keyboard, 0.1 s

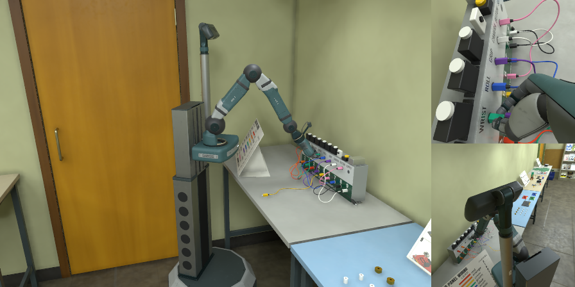R 552 655 1849, 66 52 54, 10 66 -75, 0, tips 14 39 123, 16 59 124, 7 45 62. Base. Camera 812, -1 30 95, 100 3 0

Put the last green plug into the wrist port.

> a1 s1 thumb -3 -17 8 index -3 19 9
